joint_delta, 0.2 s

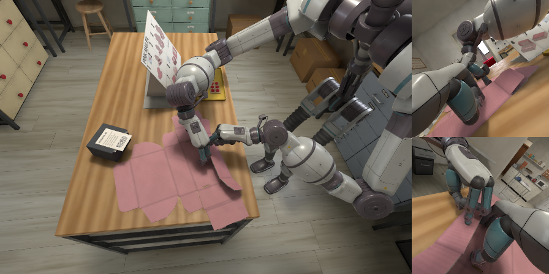R joints 69 32 -47 97 79 -78 -45, 676 -44 842, 0 0 -100, 0 100 0, 81, tips 21 7 153, 29 108 154, 6 109 154. L joints 38 29 -43 127 -3 -52 35, 617 -33 865, 48 -24 -84, -75 39 -54, 0, tips 30 -54 100, 25 -62 154, 8 -54 93. Torso joints 457. Base. Camera 885 335 1574, -30 -48 -83, -89 45 6

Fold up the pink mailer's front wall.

R498499497497497501496501t500500500i500500500m500500500 L485518510525496521502500t500500500i499492502m500500500
